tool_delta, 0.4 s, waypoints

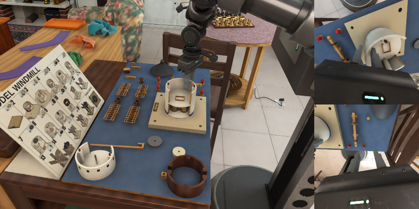R 179 430 1035, 0 100 0, -10 0 100, 40. L 132 527 827, 0 100 0, -64 0 -77, 25. Base. Camera 661, 1 61 79, 100 -1 0

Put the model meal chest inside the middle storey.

R536513494 L505508465500500500500 B500500500
